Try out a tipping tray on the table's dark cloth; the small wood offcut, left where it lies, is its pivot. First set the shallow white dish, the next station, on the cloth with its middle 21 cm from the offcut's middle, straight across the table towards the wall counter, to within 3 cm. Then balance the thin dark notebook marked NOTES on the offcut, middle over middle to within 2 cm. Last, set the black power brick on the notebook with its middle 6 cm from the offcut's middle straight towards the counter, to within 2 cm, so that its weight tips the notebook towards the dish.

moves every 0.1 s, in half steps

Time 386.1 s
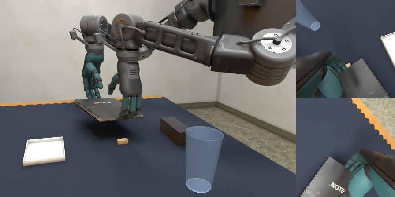C514 R458550458536579450454562564080t515499625i521594625m504594625r487595622e492516546 L479552427464579550453438563080t515501624i521406625m504406625r487405622e570510390

hold
hold
Ri500485501
Lm500516499
Rm501483499 Li499514501
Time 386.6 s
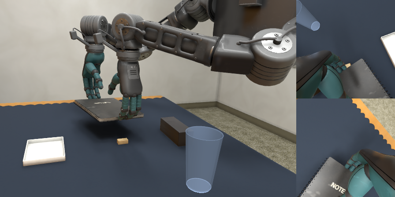C514 R458550458536579450454562564080t515499625i521594625m504594625r487595622e492516546 L480552427464579550454438563080t515501624i521406625m504406625r487405622e570510390

hold
R515502482 L492496518
R523506475494502496500m501483500e501506491 L496500508506504504500
R531508463494506496500e498504490 L503502497506508504500i500514502e509496478
R538512454492508496500e498508484 L507506485507512506500e514490463
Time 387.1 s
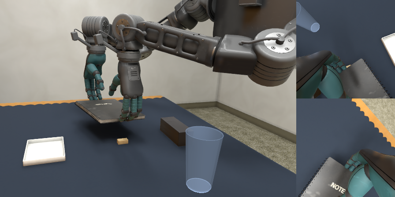C514 R460551456534579449456561566080t515499625i521594625m504594625r487595622e491516545 L481552425465579551455438564080t515501624i521406625m504405625r487405622e571510387

R546514445492510496500e504520475 L511508472507514506500e519486454
R555518437492514495500m500483499e509532462 L516512464506518504500e525490452
R560522431494518496500 L521516458508520504500e531500457
R560522426492518496500 L520518456508520504500i500515501
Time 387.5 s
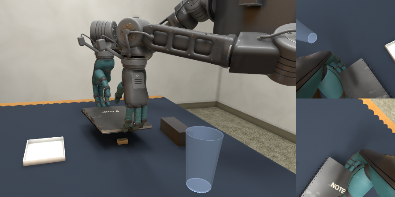C514 R469555446528579446464561570080t515499625i521594625m504594625r487595622e492521538 L486556413471579554462438569080t515501624i521405626m504405625r487405622e576508376

R555524430492516496500 L518520461508520504500
R545528443492512496500 L512526476508516504500i500515500
R535530457492506496500 L506528493506510504500
R525528469492502496500i499486501 L499526509506506504500
